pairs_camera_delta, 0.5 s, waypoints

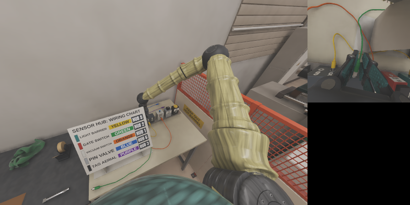R -91 177 842, -5 89 45, -94 11 -32, 14. Base. Camera 1677, 0 -76 -65

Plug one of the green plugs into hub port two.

position x=-35 y=+56 z=+34 rotation rx=-0.1 ry=-4.9 rz=-2.6 grip=-13 | base forward=+0 left=+0 turn_left=+0.0
